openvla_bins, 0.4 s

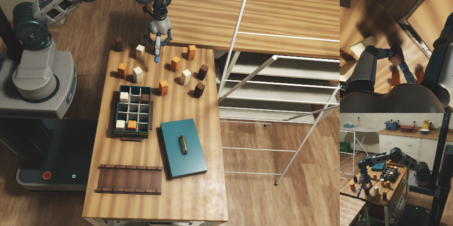R -58 -340 1260, -9 48 87, 100 7 6, 30, tips 0 -25 158, 128 0 134, 0 23 158, -126 0 136. Base. Camera 1011, 10 -49 -87

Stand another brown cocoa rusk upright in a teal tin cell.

129 123 118 128 128 128 23 128 129 128 128 128 127 128 127 128 128 128 128 128 128 128
